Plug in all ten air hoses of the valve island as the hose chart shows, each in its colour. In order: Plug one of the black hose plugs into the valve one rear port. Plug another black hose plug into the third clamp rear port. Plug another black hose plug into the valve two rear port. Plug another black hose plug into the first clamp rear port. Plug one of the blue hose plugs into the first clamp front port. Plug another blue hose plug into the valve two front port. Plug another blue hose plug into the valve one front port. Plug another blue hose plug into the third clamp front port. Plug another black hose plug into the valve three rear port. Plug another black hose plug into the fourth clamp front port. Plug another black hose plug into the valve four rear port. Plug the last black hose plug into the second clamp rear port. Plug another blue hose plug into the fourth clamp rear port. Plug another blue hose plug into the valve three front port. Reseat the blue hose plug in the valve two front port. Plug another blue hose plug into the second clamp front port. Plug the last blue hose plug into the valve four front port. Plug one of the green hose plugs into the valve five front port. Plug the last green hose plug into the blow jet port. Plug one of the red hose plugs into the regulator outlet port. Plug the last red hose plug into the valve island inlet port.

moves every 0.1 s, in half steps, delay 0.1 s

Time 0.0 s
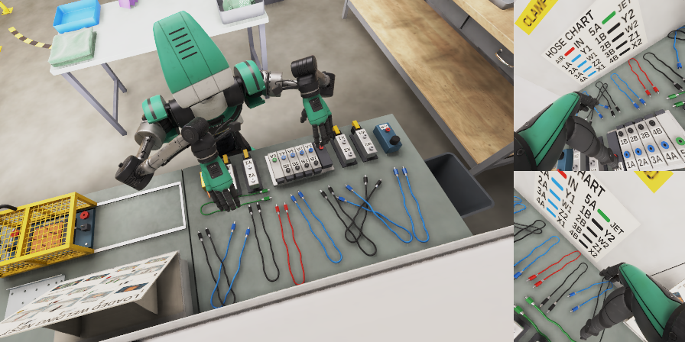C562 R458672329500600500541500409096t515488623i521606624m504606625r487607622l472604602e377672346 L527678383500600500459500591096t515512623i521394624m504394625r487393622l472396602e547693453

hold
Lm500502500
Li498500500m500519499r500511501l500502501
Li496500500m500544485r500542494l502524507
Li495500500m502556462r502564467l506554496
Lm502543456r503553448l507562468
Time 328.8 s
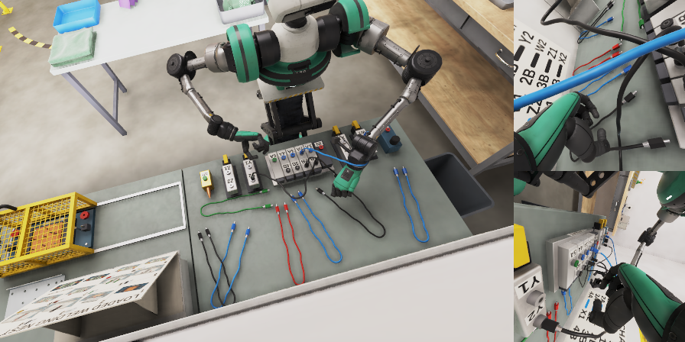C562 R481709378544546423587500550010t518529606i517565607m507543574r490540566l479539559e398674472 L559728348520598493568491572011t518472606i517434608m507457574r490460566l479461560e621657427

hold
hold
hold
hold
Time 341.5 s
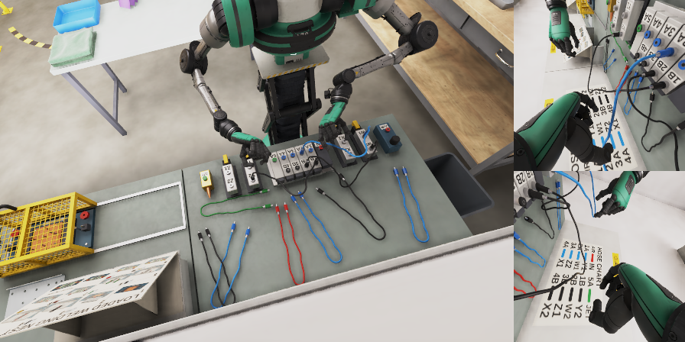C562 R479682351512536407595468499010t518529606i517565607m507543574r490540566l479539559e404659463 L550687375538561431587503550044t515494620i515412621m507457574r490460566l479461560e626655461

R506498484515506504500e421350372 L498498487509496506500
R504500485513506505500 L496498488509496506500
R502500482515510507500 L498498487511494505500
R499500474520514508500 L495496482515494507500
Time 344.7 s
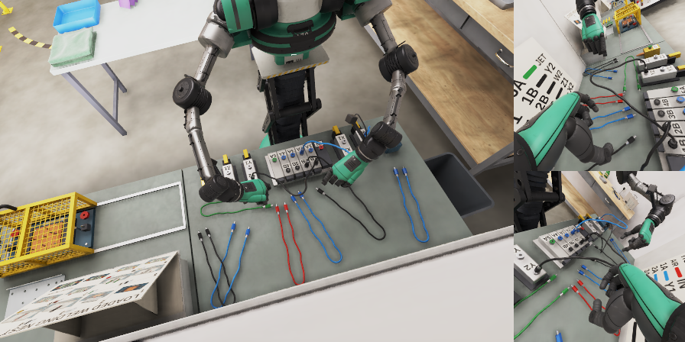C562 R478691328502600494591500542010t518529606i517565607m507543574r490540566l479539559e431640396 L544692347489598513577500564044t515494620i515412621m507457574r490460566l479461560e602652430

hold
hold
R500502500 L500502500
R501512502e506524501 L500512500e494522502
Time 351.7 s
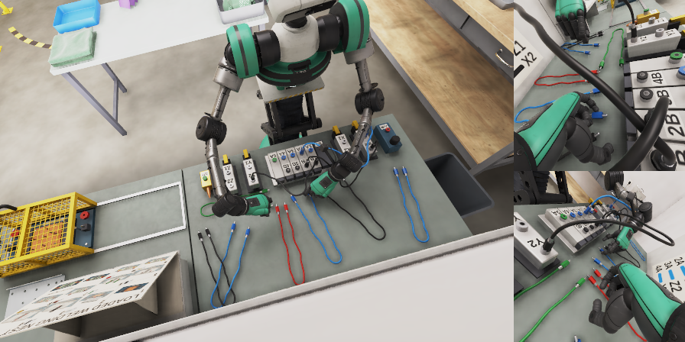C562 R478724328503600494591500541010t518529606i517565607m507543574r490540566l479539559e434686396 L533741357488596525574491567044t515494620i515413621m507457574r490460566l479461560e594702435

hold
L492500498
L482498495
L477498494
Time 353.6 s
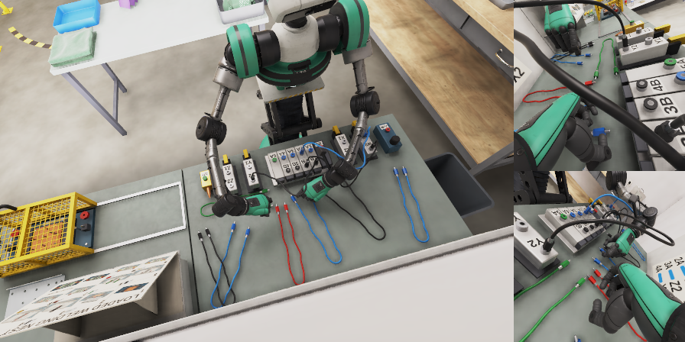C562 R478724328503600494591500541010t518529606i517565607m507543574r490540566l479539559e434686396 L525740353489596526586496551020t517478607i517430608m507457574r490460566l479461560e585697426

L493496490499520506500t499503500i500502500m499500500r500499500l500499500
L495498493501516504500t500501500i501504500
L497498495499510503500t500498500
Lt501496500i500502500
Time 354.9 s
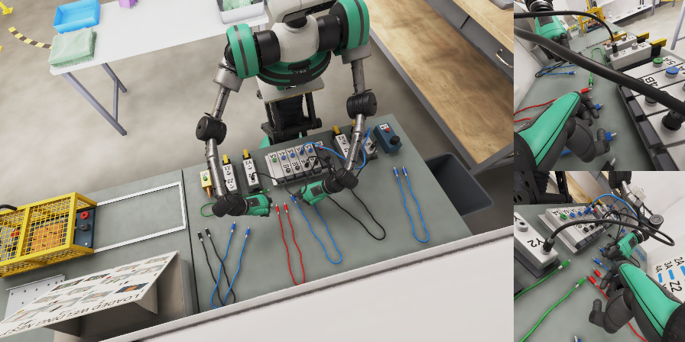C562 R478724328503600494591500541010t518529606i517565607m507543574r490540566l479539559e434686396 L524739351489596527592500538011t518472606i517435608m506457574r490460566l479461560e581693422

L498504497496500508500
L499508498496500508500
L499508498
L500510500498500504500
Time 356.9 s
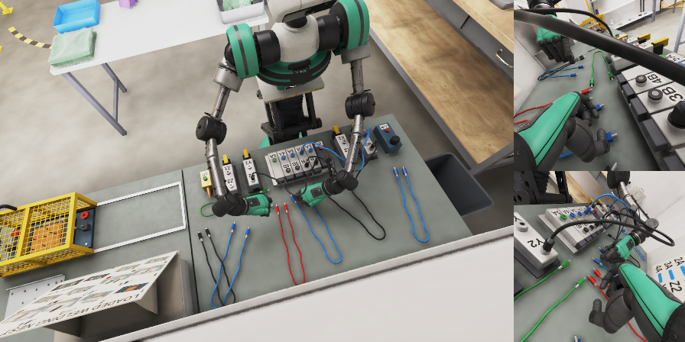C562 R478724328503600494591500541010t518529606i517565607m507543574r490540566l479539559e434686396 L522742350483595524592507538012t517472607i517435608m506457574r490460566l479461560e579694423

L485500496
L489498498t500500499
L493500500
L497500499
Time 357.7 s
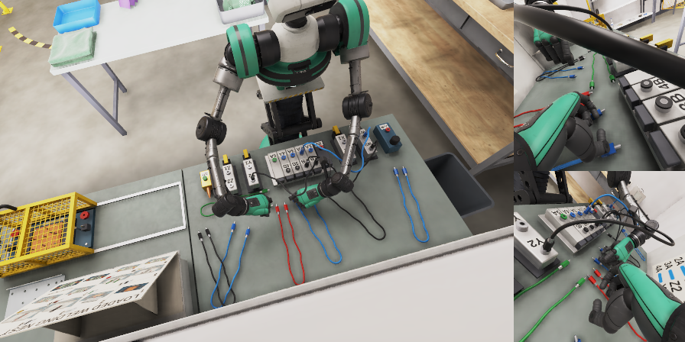C562 R478724328503600494591500541010t518529606i517565607m507543574r490540566l479539559e434686396 L518743349483595525592507538012t517472606i517435608m506457574r490460566l479461560e577693421

L507464503t499510501i499489500
L520466498t498512504i498485505e529490497
L531484496498500501500t497515512i498483513
L533496494t498512512i499490511
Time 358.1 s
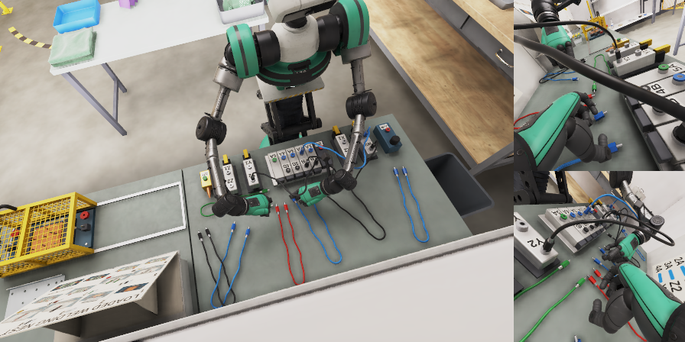C562 R478724328503600494591500541010t518529606i517565607m507543574r490540566l479539559e434686396 L522737349483595525592507538032t515485611i515419614m506457574r490460566l479461560e582691421

L524498496t498508509
Li500498502
L504498499t499500501
Lt501501500
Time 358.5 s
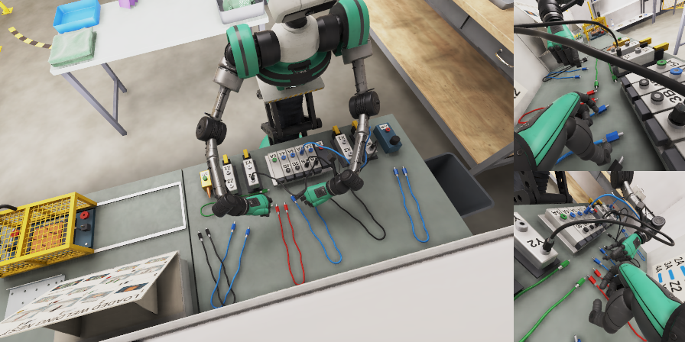C562 R478724328503600494591500541010t518529606i517565607m507543574r490540566l479539559e434686396 L525737348482595524592508538043t513492620i515413621m506457574r490460566l479461560e583691421

hold
hold
L500502500
L502506499
L502510499
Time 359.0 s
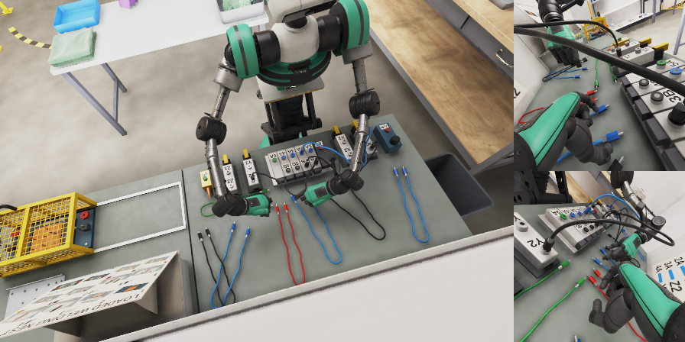C562 R478724328503600494591500541010t518529606i517565607m507543574r490540566l479539559e434686396 L525737348482595524592507538044t515494620i515412621m506457574r490460566l479461560e583691421

L502512496
L502512496
L502510496501500497500
L503510498
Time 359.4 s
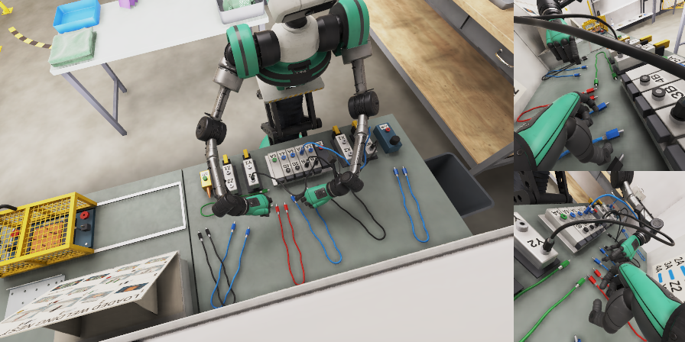C562 R478724328503600494591500541010t518529606i517565607m507543574r490540566l479539559e434686396 L526740347482595525592507538044t515494620i515412621m506457574r490460566l479461560e582691421

L504508499
L508506504
L510502508501502497500
L510502508502502496500
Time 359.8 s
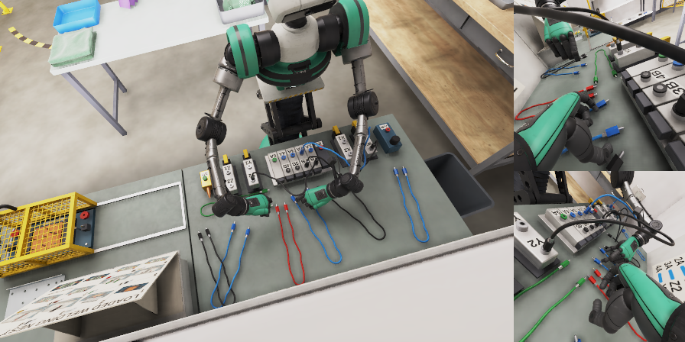C562 R478724328503600494591500541010t518529606i517565607m507543574r490540566l479539559e434686396 L527741347484595525592506538044t515494620i515412621m506457574r490460566l479461560e583691421

L509500506
L510500508501500497500
L510500508501500497500
L510500508502502496500
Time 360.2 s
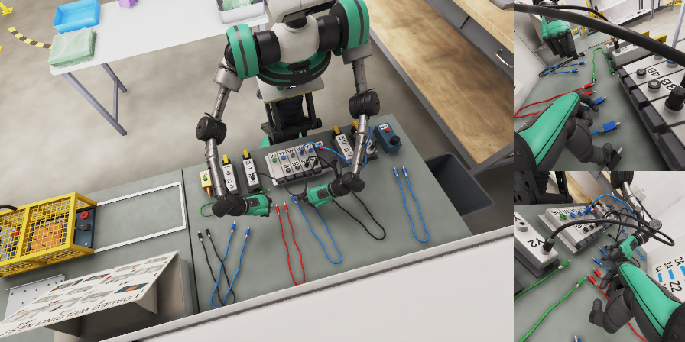C562 R478724328503600494591500541010t518529606i517565607m507543574r490540566l479539559e434686396 L529742349486596526593504537044t515493620i515412621m506457574r490460566l479461560e584692422

L508500509
L508500509502500496500
L510502508
L509500506501500497500
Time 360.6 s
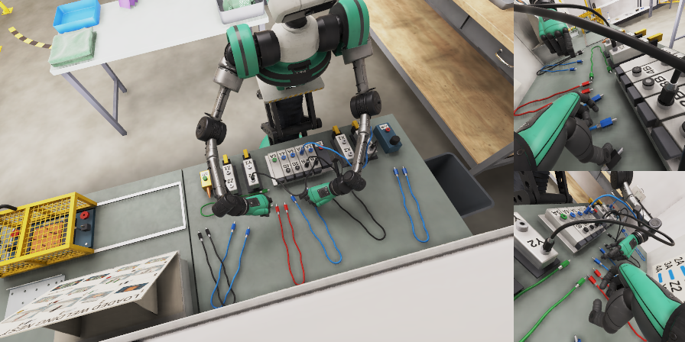C562 R478724328503600494591500541010t518529606i517565607m507543574r490540566l479539559e434686396 L531742350489596527593501537044t515493620i515412621m506457574r490460566l479461560e586692422

L506500505501502497500
hold
hold
L500500500t501499499i500502497
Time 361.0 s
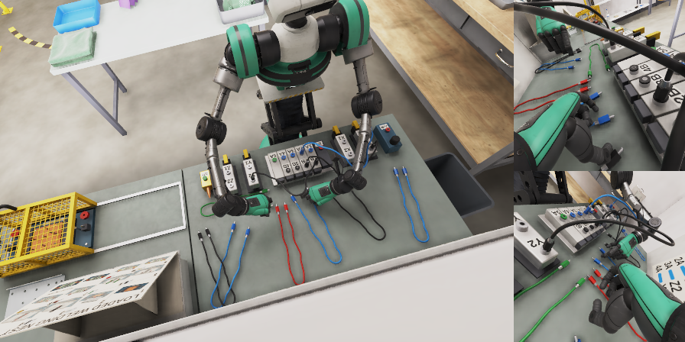C562 R478724328503600494591500541010t518529606i517565607m507543574r490540566l479539559e434686396 L532742351490596527593499536044t515494620i515412621m506457574r490460566l479461560e586692423

L498502501t500494492i500508489
L493502505t501488487i501512487
L490504507t501489488i501511490
L489504505501502502500t502490493i502510496
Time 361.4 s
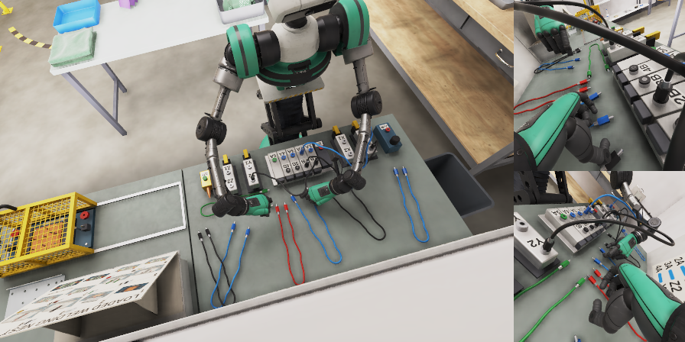C562 R478724328503600494591500541010t518529606i517565607m507543574r490540566l479539559e434686396 L531742352490596527593499536027t516483608i516424608m506457574r490460566l479461560e586693423

L491504504t502492498i501506499
L492506503t501491500i500505500
L495508503i500505500
L497510502t499504500i500502500
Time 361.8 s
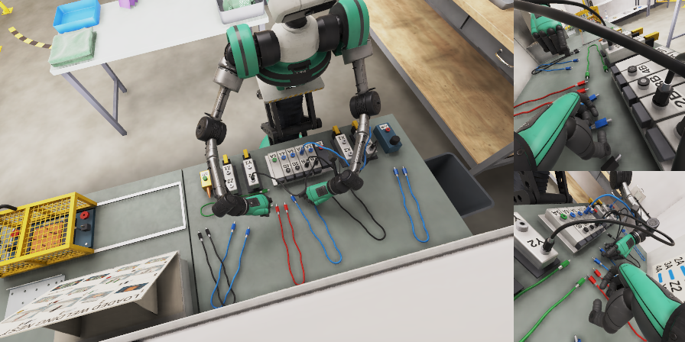C562 R478724328503600494591500541010t518529606i517565607m507543574r490540566l479539559e434686396 L529744353490595528594500535014t517473607i517432608m506457574r490460566l479461560e585693423

L497510502t500499498i501507497m500500498r500499498l500499498
L498508501t500501500i500502500m500499500r500499500l500499500
Lt501497500i500501501
Lt500499500i500501501m500500501r500500501
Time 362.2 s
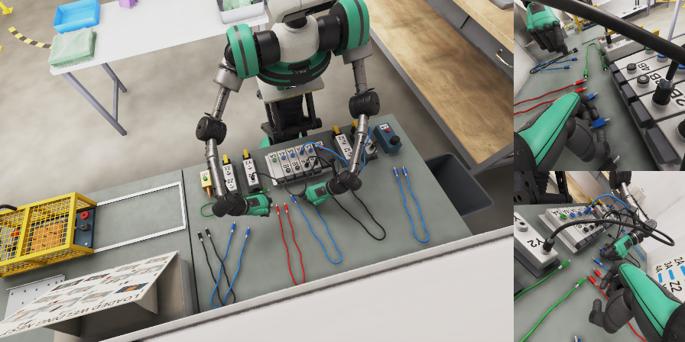C562 R478724328503600494591500541010t518529606i517565607m507543574r490540566l479539559e434686396 L529746353490595528594500535013t517474606i518435607m506456574r490459566l478461559e584694423

Lt500493497i501507497m500500498r500500498l501500498
Lt500499500i500499500m499500500r500501500l501500500
Lm500500501
Lr500500501
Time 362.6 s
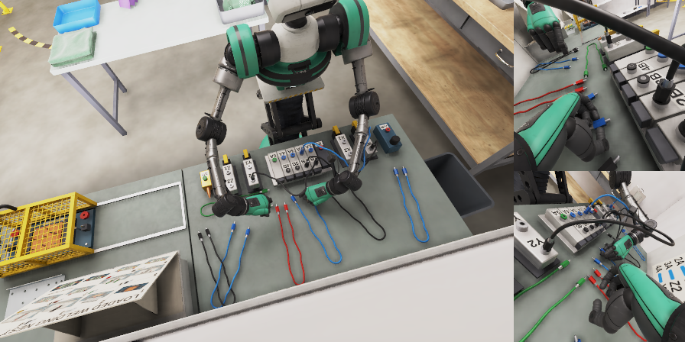C562 R478724328503600494591500541010t518529606i517565607m507543574r490540566l479539559e434686396 L529745353490595528594500535010t517471606i518436607m506456574r490460566l479461559e584694423

Lt500497501i500504501
L498500501i500505500
L497500499t500496500
Lt500497500i500505500
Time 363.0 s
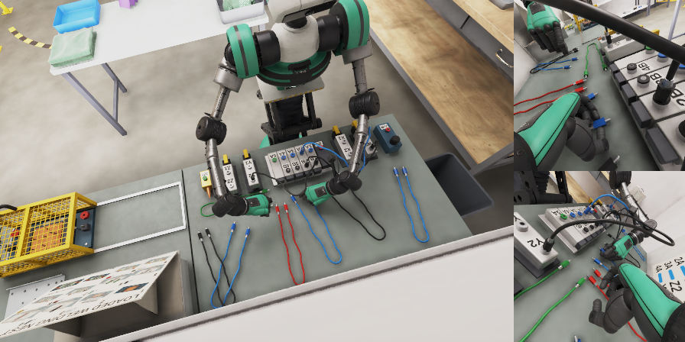C562 R478724328503600494591500541010t518529606i517565607m507543574r490540566l479539559e434686396 L529745353490595528594500535006t517468606i518439608m507456575r490460566l479460559e584694423

Li500505500
Lt500501500i500503500
Lt501497497i501505497m500500499r500500499l500500499
R501500502t499497500i499502500 L501500502t501498498i501502498m500500497r500500498l500500498
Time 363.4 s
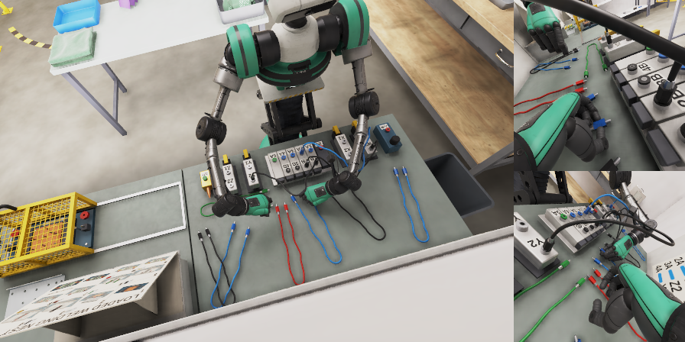C562 R478724328503600494591500541010t518529606i517565607m507543574r490540566l479539559e434686396 L528745353490595528594500535005t517468607i518442608m507457574r490460566l479460559e584693423

R511506502503500501500t499492500i499508500 L501490502t501495498i501504498r500500497
R523514506507500503500t497488501i498513501 L501480502t500496499m500500497l500500498
R541522510511500505500t497486508i498516509 L504468499t500496498i501505498
R554526514512500506500t498484514i499512513 L510462500t500495498i501506498m500500498r500499498l500500499
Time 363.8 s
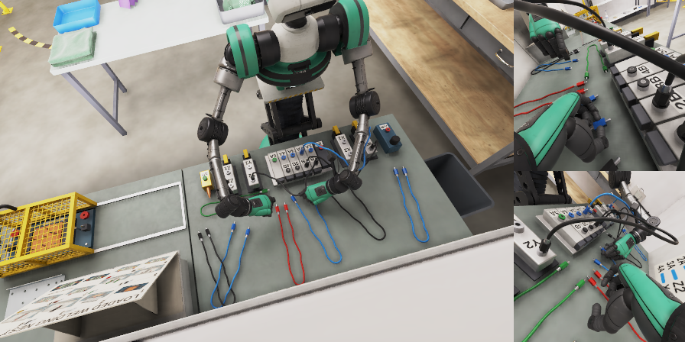C562 R482727329501600498591500541028t515518608i516578610m507544574r490540566l479539559e437686395 L529742353490595528594500535003t518467606i519442608m507456571r490460563l479460557e585693423

R561526518515500507500i500506510 L520460498t500494497i501507497m500500498l500500499
R562524523515500507500t499494506i500504505 L531466496
R562518525513500505500t500499501 L537474494t500492497i501508496r500500499l500500499
R560516527513500505500 L539478493t500492496i501509495m500500498r500500498l500499498
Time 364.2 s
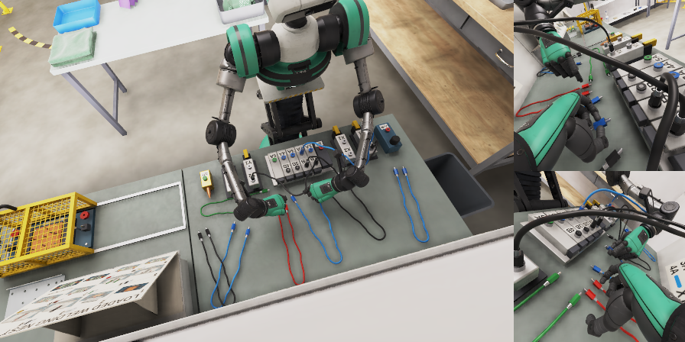C562 R494732334496600508591500541043t514507620i515586621m507544574r490540566l479539559e445688393 L534735352490595528594500535002t518466606i519442608m507456569r490459561l479460556e589692423

R561512528513500505500t501500500 L540478491m500500497r500500497
R562510530513500505500 L540476491l500499498
R562510530511500505500 L541478496m500500497r500499497l500499498
R559512529509500506500 L542480498m500500497l500499498
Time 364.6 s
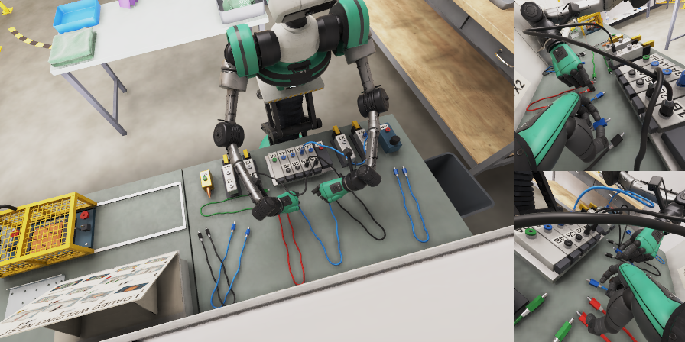C562 R506734340492598517591500541043t515507620i515587621m507544574r490540566l479539559e453690392 L542731350490595528594500535002t518466606i518442608m507456566r490459558l478459553e593690423

R554512528508500504500 L538482498
R545510527 L533486499m500499498r499499498l500500498
R532508522503500501500 L524490500
R521506517503500501500 L517494500
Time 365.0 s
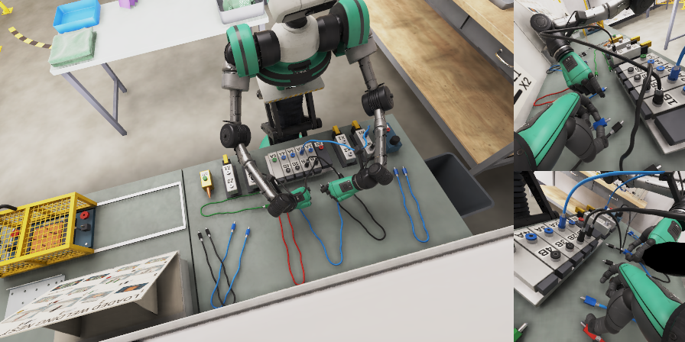C562 R515736345490597521591500541043t515507620i515587621m507544574r490540566l479539559e457692393 L549728350489595528594500535003t518466606i518442608m507456563r490458556l478458551e596688423

hold
R505500504
L500498500
hold
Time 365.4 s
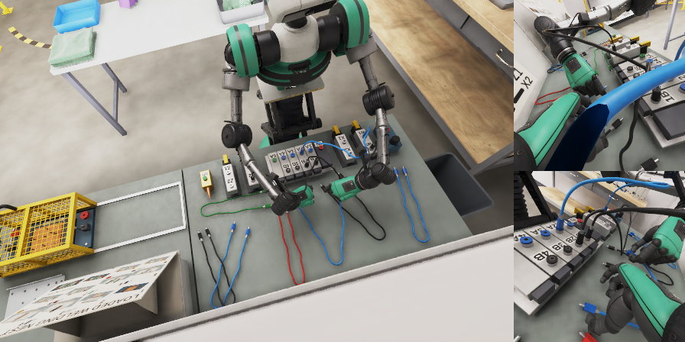C562 R517737346490597522591500541043t515507620i515587621m507544574r490540566l479539559e458692393 L550728350490595528594500535003t518466606i518442608m507455563r490457556l478459551e596688423

hold
hold
hold
hold
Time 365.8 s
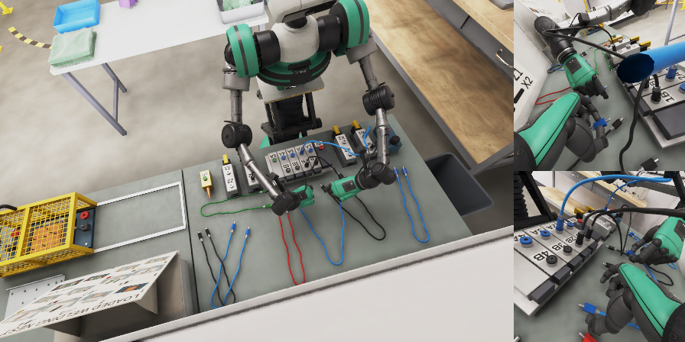C562 R517737346490597522591500541043t515507620i515587621m507544574r490540566l479539559e458692393 L550728350490595528594500535003t518466606i518442608m507455563r490457556l478459551e596688423

hold
R500502500
R500506500
R500510500
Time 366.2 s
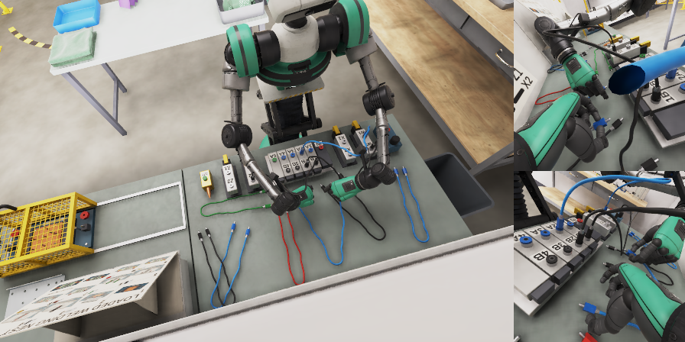C562 R517737346490597522591500541043t515507620i515587621m507544574r490540566l479539559e458692393 L550728350490595528594500535003t518466606i518442608m507455563r490457556l478459551e596688423

R499512503
R499512503
R501512502
R501512502
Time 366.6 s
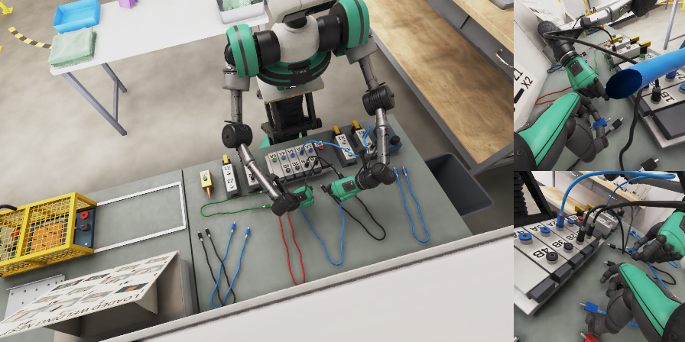C562 R517740347490597522591500541043t515507620i515587621m507544574r490540566l479539559e458693394 L550728350490595528594500535003t518466606i518442608m507455563r490457556l478459551e596688423

R501512502
R498510501
R502508503 Lt500493497i502509494r500499500
R508504504
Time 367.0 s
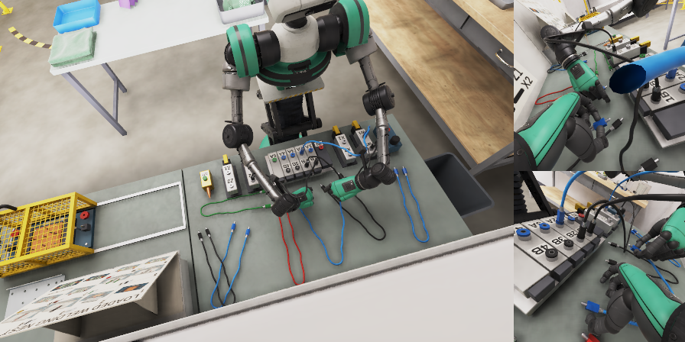C562 R517742347490597522591500541043t515507620i515587621m507544574r490540566l479539559e459693394 L550728350490595528594500535003t518466606i518442608m507455563r490457556l478459551e596688423

R512500506
R512500506
R512500506
R512498506
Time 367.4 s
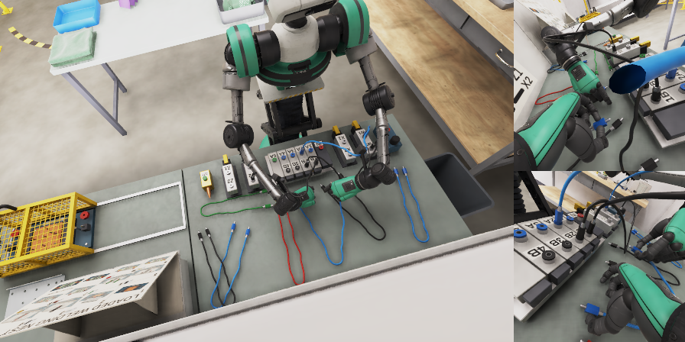C562 R519742348490597522591500541044t515506620i515587621m507544574r490540566l479539559e460694394 L550728350490595528594500535003t518466606i518442608m507455563r490457556l478459551e596688423

R512498506
R511500505
hold
hold
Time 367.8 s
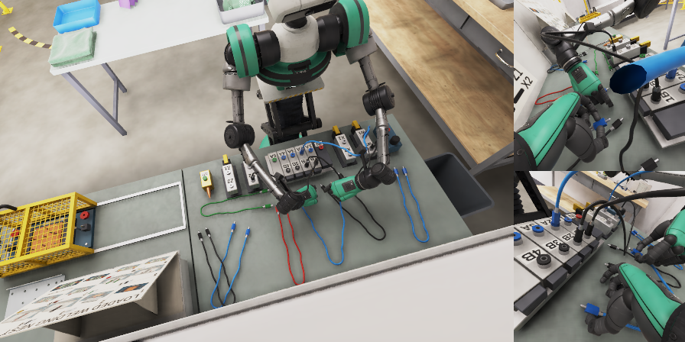C562 R521742349490597522591500541044t515506620i515587621m507544574r490540566l479539559e460694394 L550728350490595528594500535003t518466606i518442608m507455563r490457556l478459551e596688423

hold
R497498499t500504494i500495491
R494498499t501511487i501489487
R493498497t501512487i501489488
R491500497502496499500t501510491i501490494
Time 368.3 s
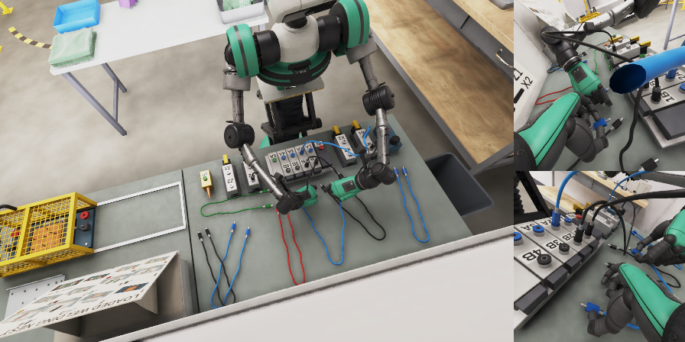C562 R520742349490597522591500541029t516516609i516577609m507544574r490540566l479539559e460694394 L550728350490595528594500535003t518466606i518442608m507455563r490457556l478459551e596688423

R489500495502494499500t501508497i501491499
R489500495500492500500t501510500i501495500
R489500495500492500500i501495500
R489500495t499497500i500498499
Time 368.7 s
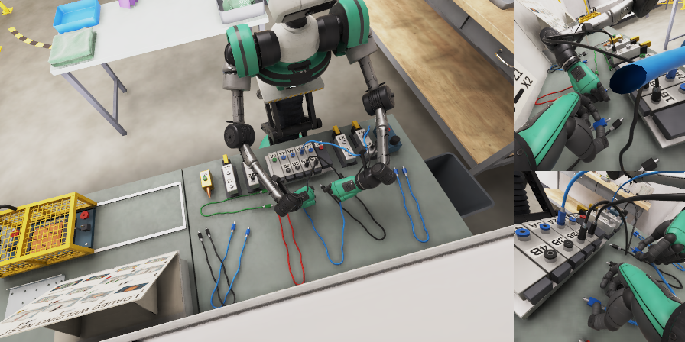C562 R518742348489597522589499546014t517527607i517569608m507544574r490540566l479539559e461693393 L550728350490595528594500535003t518466606i518442608m507455563r490457556l478459551e596688423

R488502494t500501498i501492497m500500498r500500498l500501498
R488502494t500499499i500498500m499500500r500500501l500501500
R488500494t501502500r500500501
R491502497t500501500i500500501m500500501r500500501l500500501
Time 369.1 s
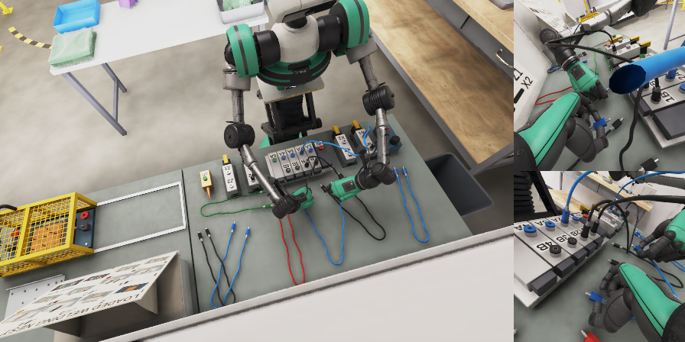C562 R516743346489597522589499546013t517526606i518565607m506543574r490540566l479540559e460692393 L550728350490595528594500535003t518466606i518442608m507455563r490457556l478459551e596688423

R493504497t501506498i501494497m500500498r500500498l500500499
R497508499t500501500i500501500m500500501r500500499l500499500
R500508500t500501501m500500501
R501508502i499504502r500500501
